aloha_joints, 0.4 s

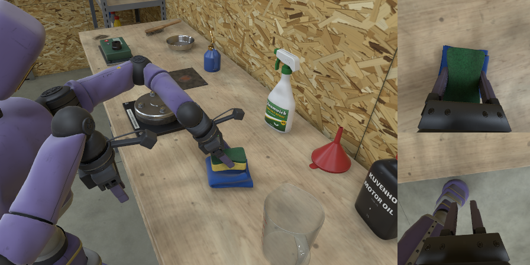R joints 99 19 -62 114 -86 104 -130, 304 17 194, 19 20 -96, 71 -71 -1, 22. L joints 112 72 -116 107 58 -62 69, 434 329 70, 54 24 -81, 41 -91 0, 52. Torso joints 358. Camera 608 -323 659, -30 74 -60, 93 37 -1
[1.959, 1.251, -2.032, 1.863, 1.008, -1.086, 1.212, 0.76, 1.734, 0.340, -1.090, 1.993, -1.505, 1.817, -2.267, 0.33, 0.358]

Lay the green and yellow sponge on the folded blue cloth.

[1.905, 1.240, -2.044, 1.849, 0.961, -1.041, 1.252, 0.74, 1.734, 0.340, -1.090, 1.993, -1.505, 1.817, -2.267, 0.33, 0.358]
